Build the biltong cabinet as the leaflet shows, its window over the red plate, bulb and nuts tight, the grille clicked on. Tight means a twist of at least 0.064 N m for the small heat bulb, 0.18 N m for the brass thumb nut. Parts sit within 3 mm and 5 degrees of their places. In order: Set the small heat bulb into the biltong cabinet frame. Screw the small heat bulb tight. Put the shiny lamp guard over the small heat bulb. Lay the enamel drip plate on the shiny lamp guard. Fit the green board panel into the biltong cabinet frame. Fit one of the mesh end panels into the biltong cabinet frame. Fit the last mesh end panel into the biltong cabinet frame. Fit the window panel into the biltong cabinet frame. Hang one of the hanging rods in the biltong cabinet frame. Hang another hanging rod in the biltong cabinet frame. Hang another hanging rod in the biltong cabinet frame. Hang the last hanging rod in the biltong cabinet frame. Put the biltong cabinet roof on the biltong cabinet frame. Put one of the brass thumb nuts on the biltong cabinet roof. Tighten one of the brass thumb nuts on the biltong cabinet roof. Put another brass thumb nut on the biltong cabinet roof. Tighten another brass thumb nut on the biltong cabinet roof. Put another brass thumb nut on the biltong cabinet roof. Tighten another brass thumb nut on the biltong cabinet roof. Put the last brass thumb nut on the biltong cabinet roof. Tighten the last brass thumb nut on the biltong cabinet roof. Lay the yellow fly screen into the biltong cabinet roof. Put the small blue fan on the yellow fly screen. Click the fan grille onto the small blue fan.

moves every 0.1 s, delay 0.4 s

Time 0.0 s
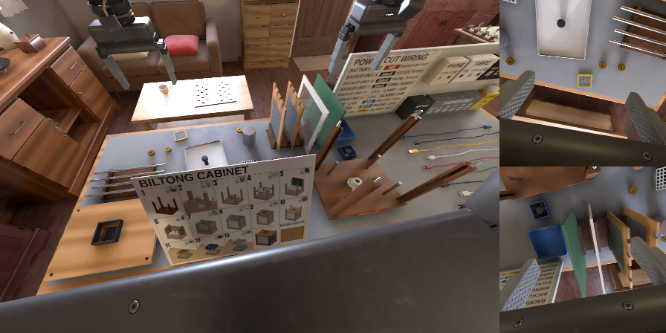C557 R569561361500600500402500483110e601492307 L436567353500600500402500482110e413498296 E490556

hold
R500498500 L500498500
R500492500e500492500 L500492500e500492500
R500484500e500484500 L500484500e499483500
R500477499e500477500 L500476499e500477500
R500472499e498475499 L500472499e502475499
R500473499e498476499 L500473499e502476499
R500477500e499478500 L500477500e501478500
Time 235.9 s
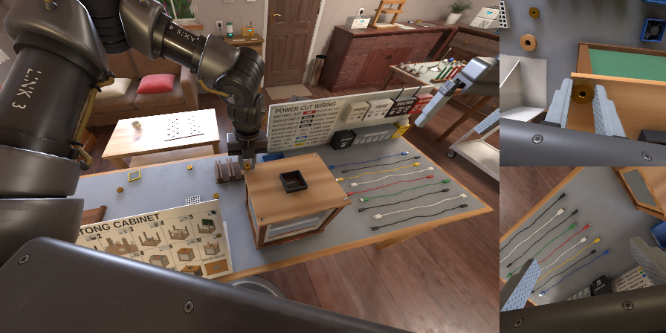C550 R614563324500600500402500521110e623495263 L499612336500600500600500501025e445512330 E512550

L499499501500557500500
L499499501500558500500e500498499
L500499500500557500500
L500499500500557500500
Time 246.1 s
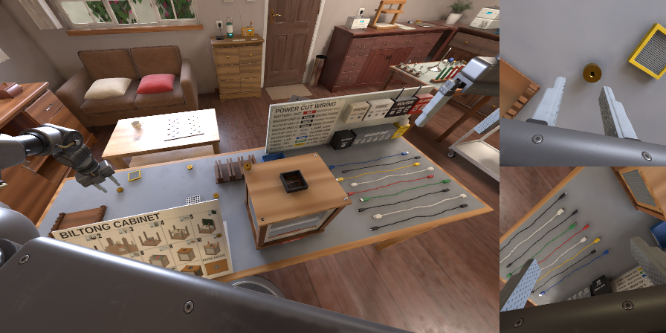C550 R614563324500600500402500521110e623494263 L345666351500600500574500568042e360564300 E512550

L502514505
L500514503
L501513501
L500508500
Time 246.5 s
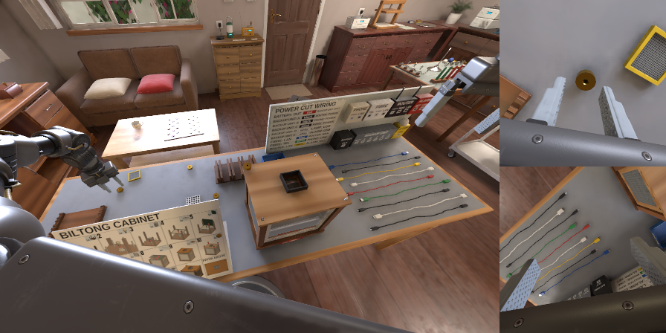C550 R614563324500600500402500521110e623494263 L346671354500600500575500566042e363566304 E512550

hold
L500500500
L500500500500501500471
hold
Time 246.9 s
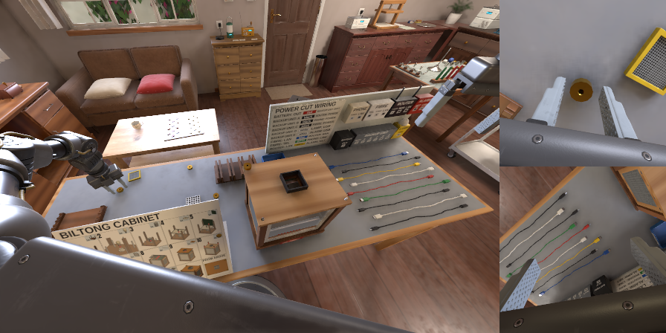C550 R614563324500600500402500521110e623494263 L346676355500600500576500565042e366571307 E512550

L500500500500500500500
hold
hold
hold
hold
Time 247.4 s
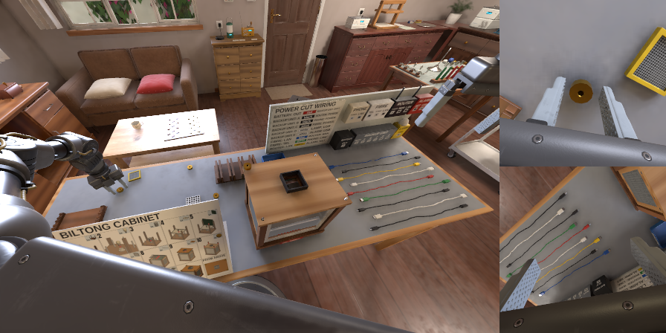C550 R614563324500600500402500521110e623494263 L346677355500600500576500564041e367571307 E512550

hold
L501491499
L504482498
L515478495
L529478491500499500500
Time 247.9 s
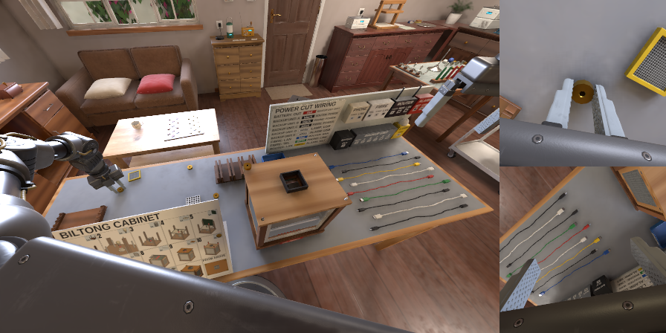C550 R614563324500600500402500521110e623494263 L346677355500600500576500565024e367571307 E512550

L542476488500498500500
L550473485500496499500
L554471483500494499500
L553470483499492499500
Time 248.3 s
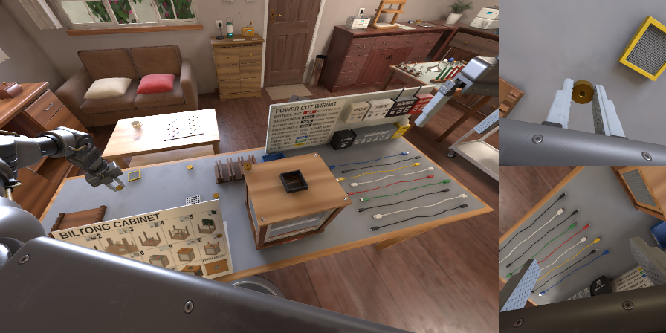C550 R614563324500600500402500521110e623494263 L350670353499600500576500565024e364567304 E512550

L554469485499490499500e498488498
L555469486499489499500e502489505
L555472486499490500500e506490511
L556474486499490500500e509491516
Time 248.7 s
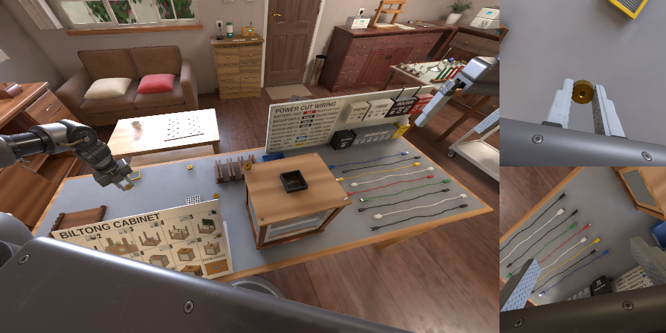C550 R614563324500600500402500521110e623494263 L371659347499600501572500570024e357561296 E512550

L556474486499489499500e515486521
L556474487499489499500e521479527
L558473488499490500500e527472533
L559473488499490500500e535467536
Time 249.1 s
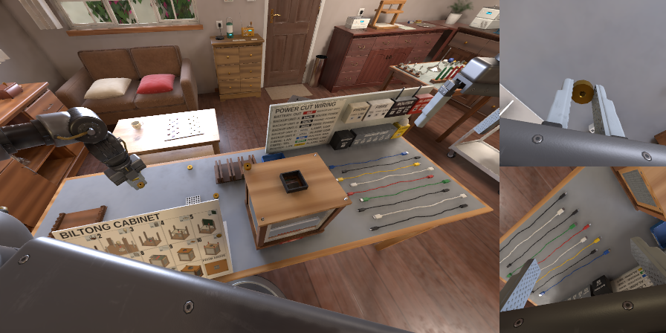C550 R614563324500600500402500521110e623494263 L393646341499600501561500580024e357556296 E512550

L559471489499489499500e538467534
L558471489499489499500e541465531
L558471487499489499500e549464530
L558473484499489500500e552465528
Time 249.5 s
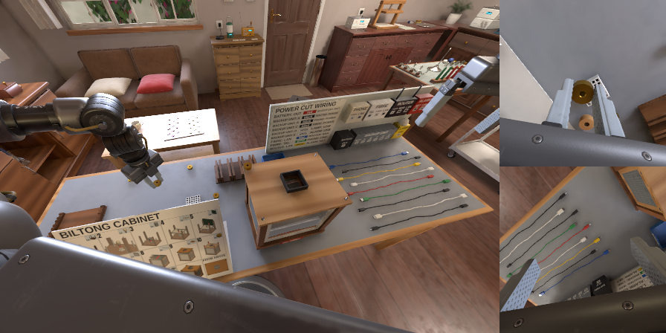C550 R614563324500600500402500521110e623494263 L417635336499600502548499588024e365548307 E512550

L558473482499489500500e553469524
L560473480499490499500e556471520
L560474476499490499500e559471516
L559476473499489499500e561472511
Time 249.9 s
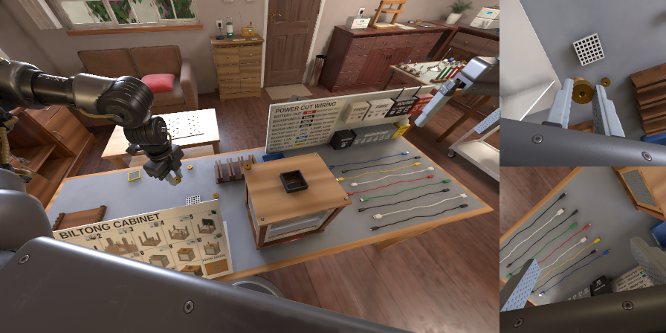C550 R614563324500600500402500521110e623495263 L440623331500600501534499594024e383534320 E512550

L556479470499489500500e561474507
L553481469499489500500e560477502
L552484469499490499500e559479498
L550486469499490499500
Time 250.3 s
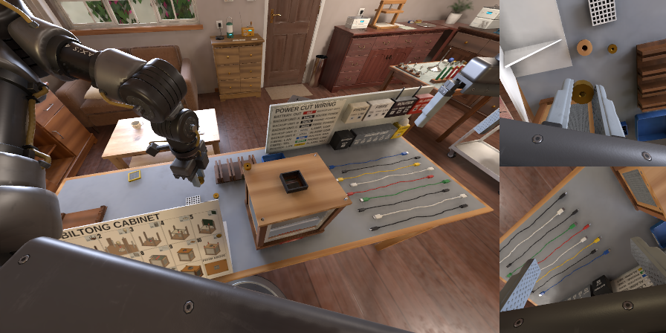C550 R614563324500600500402500521110e623494263 L464613322500600501519499598024e406521328 E512550

L549488466499492500500
L548489463499494500500
L540492466500496500500
L532495471
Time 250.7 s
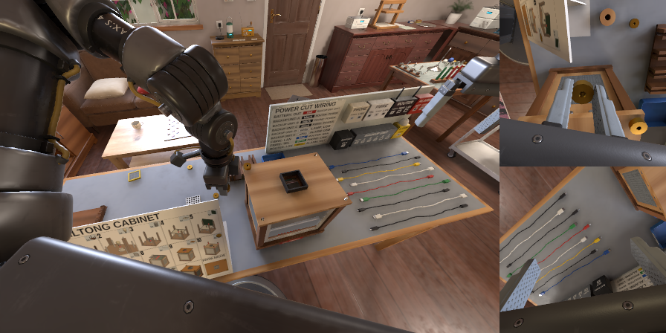C550 R614563324500600500402500521110e623495263 L486605310500600501504499600024e431510329 E512550

L520501480499499499500
L511505490
L504505497
hold
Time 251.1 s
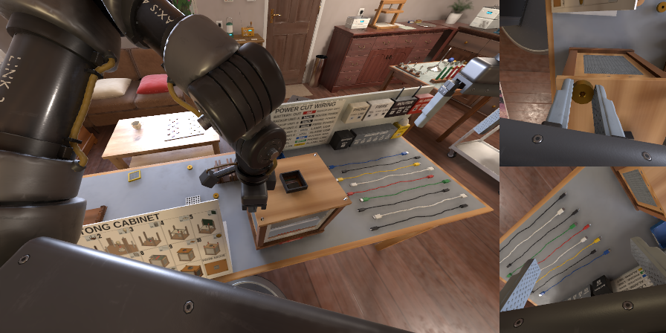C550 R614564324500600500402500521110e623495263 L504601295499600501496499600024e454505325 E512550

hold
L500500499
hold
L500501500500498500500
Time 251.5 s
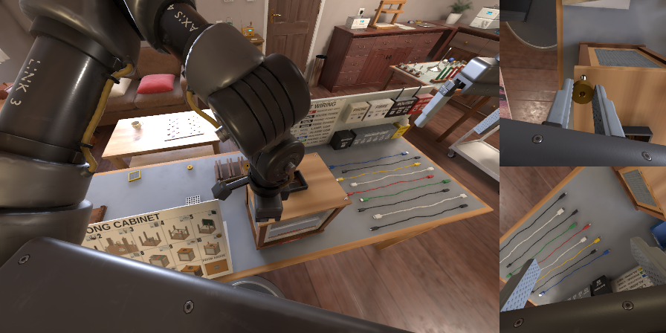C550 R614563324500600500402500521110e623495263 L509603291500600500495500600024e463506323 E512550

L500503501500495500500e502499498
L501506502500494500500
L501508501500495500500
L501512500500497500500
